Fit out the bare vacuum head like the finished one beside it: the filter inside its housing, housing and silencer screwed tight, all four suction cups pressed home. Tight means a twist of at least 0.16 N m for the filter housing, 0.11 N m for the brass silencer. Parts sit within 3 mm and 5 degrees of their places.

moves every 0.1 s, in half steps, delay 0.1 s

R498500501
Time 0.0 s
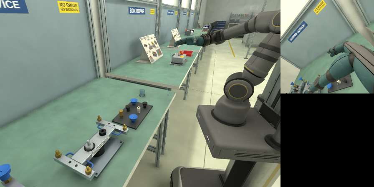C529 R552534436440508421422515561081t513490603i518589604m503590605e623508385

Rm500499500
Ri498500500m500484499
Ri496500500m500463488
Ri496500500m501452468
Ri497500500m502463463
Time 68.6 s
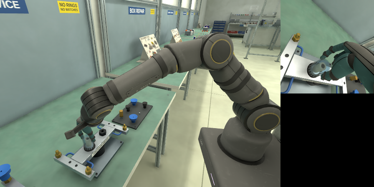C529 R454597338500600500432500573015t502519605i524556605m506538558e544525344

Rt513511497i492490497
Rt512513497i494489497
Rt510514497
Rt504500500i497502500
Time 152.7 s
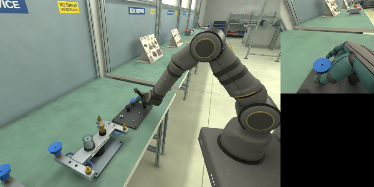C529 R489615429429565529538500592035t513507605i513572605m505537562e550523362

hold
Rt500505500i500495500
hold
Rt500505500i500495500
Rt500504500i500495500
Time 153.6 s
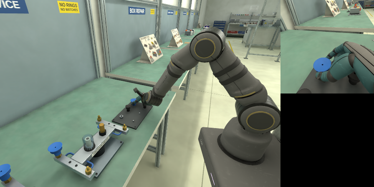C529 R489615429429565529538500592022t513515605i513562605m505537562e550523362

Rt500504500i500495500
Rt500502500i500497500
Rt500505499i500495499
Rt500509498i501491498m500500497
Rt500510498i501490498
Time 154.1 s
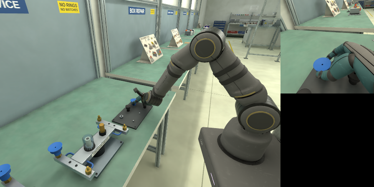C529 R489615429429565529538500592019t513517605i513560606m505537562e550523362

Rt500511498i501489498
Rt501511498i501489497m501500497
Rt501508498i501492498
Rm500500497
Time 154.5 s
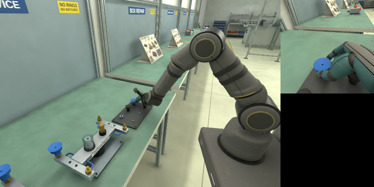C529 R489615429429565529538500592016t512519604i513558605m505537559e550523362

Rm500500497
R499496503t501508499
R498478501
R497458497m500500498
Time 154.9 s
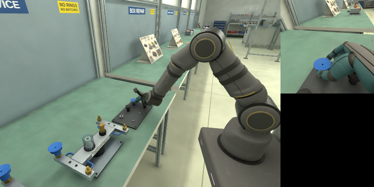C529 R489615429429565529538500592015t513519604i513557605m505537555e550523362

R482442484500498500500
R466438467500496500500
R440440443500494500500
R423442422500492500500
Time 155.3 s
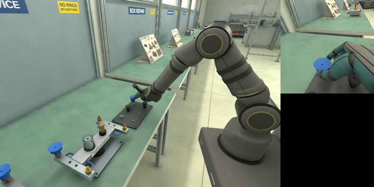C529 R487607427429565529538500593015t513520604i513557605m505537554e553519359

R413446405500490500500
R413450396500488500500
R416456388500488500500
R421462384500488500500
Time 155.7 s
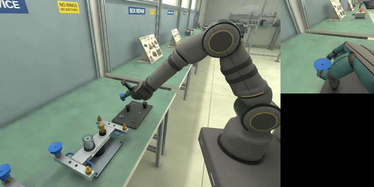C529 R474598413428565525533500594015t513520604i513557605m505537553e554517353

R426470380498488501500
R431476377498490501500
R439482376498490501500
R449488383500490500500
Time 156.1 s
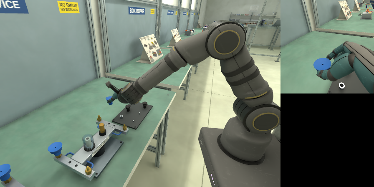C529 R461592393426565520527500596014t513520604i513557605m505537553e552518348

R462504407
R475516437500494500500
R488518468
R494512487
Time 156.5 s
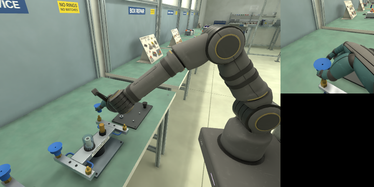C529 R454592376426565517522500597015t513520604i513557605m505537553e549520344

hold
hold
hold
hold
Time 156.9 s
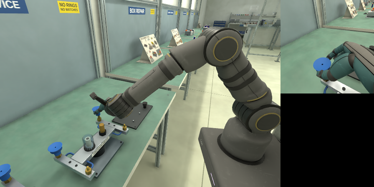C529 R453594375425565516522500598016t513519605i513558605m505537553e548521344

hold
hold
R501500502
hold
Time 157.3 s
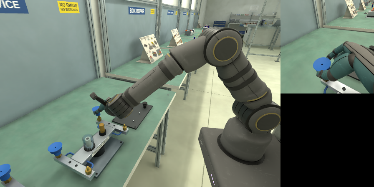C529 R453594375425565516522500598016t513519605i513558605m505537553e548521344

hold
R503500501501500502500
R506504499502500506500
R507508501501500508500
R506510499
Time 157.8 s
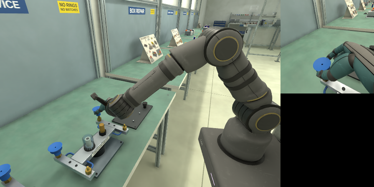C529 R454594375424563517522500598016t513519605i513558605m505537553e548521344

R503512503502500504500
R501510502
R501510502
hold
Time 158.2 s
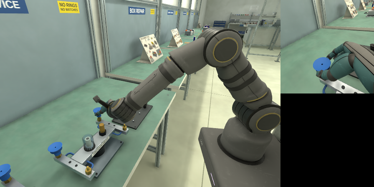C529 R454596375423561517521500598017t514519605i513558605m505537553e548521343

hold
Rt500510498i500490498m500501499
Rt501512497i501489497
Rt500514497i501487497
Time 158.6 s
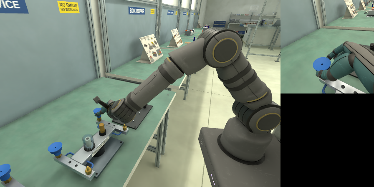C529 R454596375423561517522500598017t514519605i513558605m505538553e548521343

Rt500517496i502484496
R498504501t500518495i502483495
R498508501502500499500i503483495
R498512501504500498500
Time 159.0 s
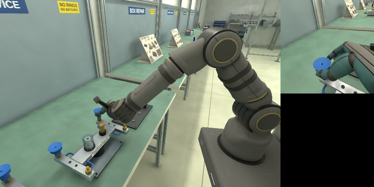C529 R454596375423561517522500598016t515519605i512558605m505538552e548521343

R498516501506500498500
R498518501
R498518501504500498500
R498518501504500498500t497517495
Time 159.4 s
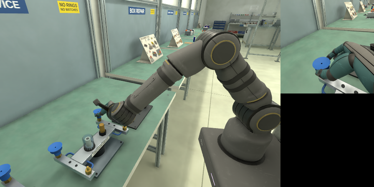C529 R454598375423561519522497598016t517520605i514558605m505538552e546522343

R498522501506500498500
R498524501506500498500
R496526502t494517495
R496522502503500497500
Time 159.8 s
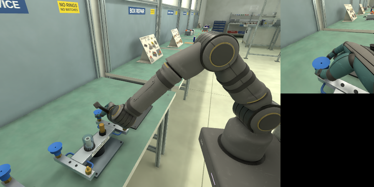C529 R455599374423560521522494597016t518519604i514557605m505538552e545523342

Rt497518496
hold
hold
R497510503495500498500
R495504504489500500500
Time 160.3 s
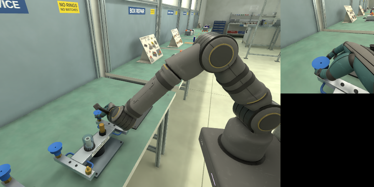C529 R455599374423560522522492597016t519519605i514557605m505538552e545524342

R495500504486500502500
R497496503486500502500
R497496503489500500500
hold
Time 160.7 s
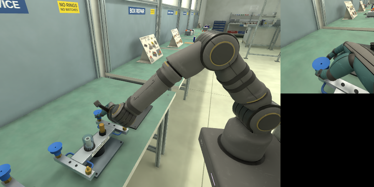C529 R454599375423561518522498598016t516519605i514557605m505538552e546523343

R499498503t501518495
Rt502513497i501489497
Rt502508498i500494499
hold
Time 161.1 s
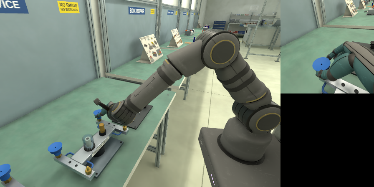C529 R454599375423561517522501598017t514518605i513557605m505538552e547522343

Rt501505499i500497499
Rt500501500i501499500
Rt500499500i501500500
Rt500499500i500501500
Rt500498500i500502500
Rt500498500i500503500
Rt500496500i500504500
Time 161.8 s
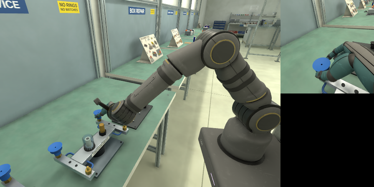C529 R454598375423561517522501598021t514516605i513560605m505538552e547522343

hold
Rt500499500m500499504
Rt499501500m500498506
Ri500501500m500499507
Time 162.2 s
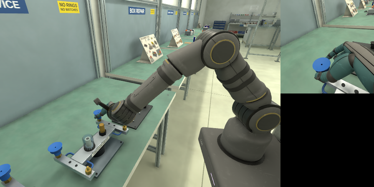C529 R454599375423561517522501598025t514513605i513563605m505537554e547522343

Rm500500505
Rm500500504
hold
hold
R514490498t500495500i500506500m500500501
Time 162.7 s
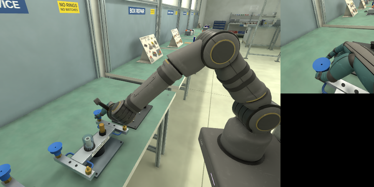C529 R454599375423561517522501598024t513514605i513564605m505536562e547522343

R531482497t500493500i500508500
R548478505500504500500
R557484521500508500500
R565502548500514500500
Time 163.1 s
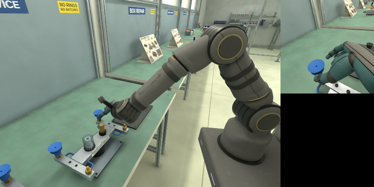C529 R459596375423561517522501597033t513508605i513571605m505536562e550519343

R569516573501520502500
R575528587501524502500
R578534595501528502500
R584538592501528502500
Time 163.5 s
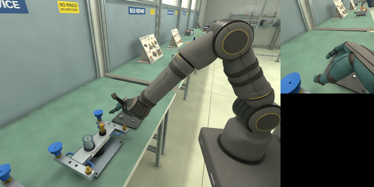C529 R471598386425560526533501595034t513507605i513572605m505536562e554517345

R586538591503528501500
R584538583503526501500
R577536576503524501500
R548534560501520502500
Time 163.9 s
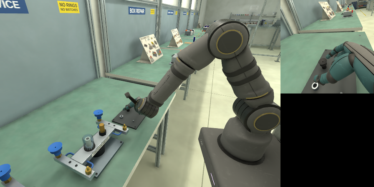C529 R485605401429559537547500588034t513507605i513572605m505536562e553517348

R520530546
R499522527
hold
hold
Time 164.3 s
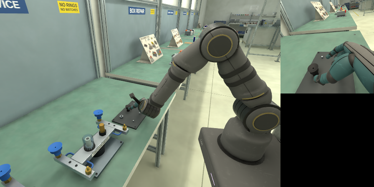C529 R489609408431559542553500585034t513507605i513572605m505536562e550519350

hold
hold
R489506505t500504500i500495500
R481512511
R472520516502502499500i500495500
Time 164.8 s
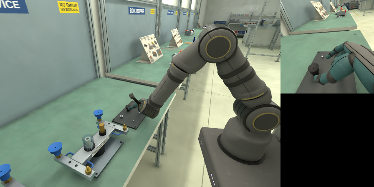C529 R488610409431559542553500585032t513509605i513569605m505536562e550520350

R472522516t500500499i500499500
R472520516t500511499i501489499m500500499
R476518515t500501500i500499500m500501500
R483512512t500509499i500492499
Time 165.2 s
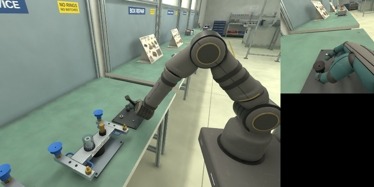C529 R483613411432559544554499584022t513514604i513562605m505536562e545524351

Rt499497500i499505500m500500501
hold
hold
Rt500498500
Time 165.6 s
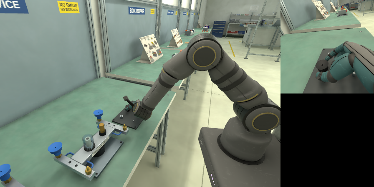C529 R482615412432559544553499584024t512514604i513565605m505537563e543526352

hold
Rt500506500i500495500
Rt500505500
Rt500505500
Rt500504500i500496500
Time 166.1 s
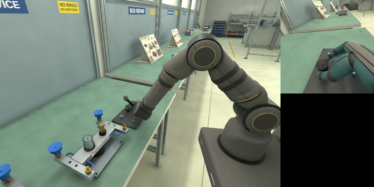C529 R482615412432559544553499585019t513517604i513562605m505537563e543526352

Rt500504500i500496500
Ri500496500
Rt500504500i500496500
Rt500504500i500496500
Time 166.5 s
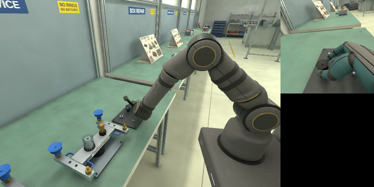C529 R482615412432559544553499585014t513521604i513558605m505537563e543526352

Rt500504500i500496500
Rt500499500i501500500
Rt501505499i501495499m500500499
Rt501509497i501491497m500500497
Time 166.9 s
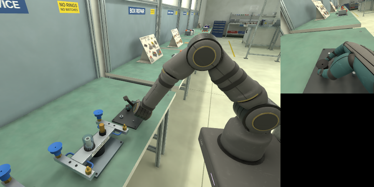C529 R482615412432559544553499585012t513522605i513556605m505537563e543526352

Rt501513496i501488496
Rm500500497
Rt501512497i502489497m500500497
Rt500506499i501494499
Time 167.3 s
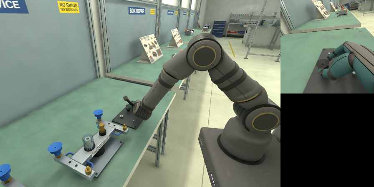C529 R482615412432559544553500585008t513525604i513554604m506537559e543526352

Ri501495499m500500497
hold
Rt501507499i501494499m500500497
hold
R500496500
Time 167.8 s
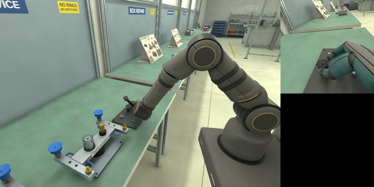C529 R482615412432559544553500585008t513525604i513554605m506537556e543526352

R498480501t500508498i500493498m500501498
R497460499500498500500
R491440489500496500500
R484430472500492500500
